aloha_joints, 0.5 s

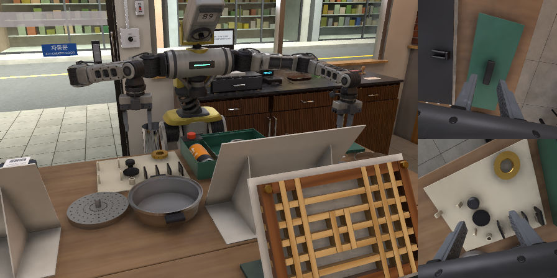R joints 82 75 -73 119 -87 99 -126, 365 -323 158, 0 0 -100, 18 98 0, 70. L joints 76 76 -80 73 88 -85 -7, 427 537 72, 0 0 -100, 8 100 0, 34. Torso joints 380. Base. Camera 1559 -443 564, -89 29 -36, 31 95 -1
[1.319, 1.318, -1.404, 1.280, 1.535, -1.480, -0.123, 0.31, 1.439, 1.310, -1.282, 2.074, -1.526, 1.729, -2.196, 0.64, 0.380, 0.000, 0.000, 0.000]

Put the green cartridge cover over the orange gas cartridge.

[1.292, 1.311, -1.411, 1.265, 1.537, -1.446, -0.130, 0.31, 1.439, 1.310, -1.282, 2.074, -1.526, 1.729, -2.196, 0.64, 0.380, 0.000, 0.000, 0.000]
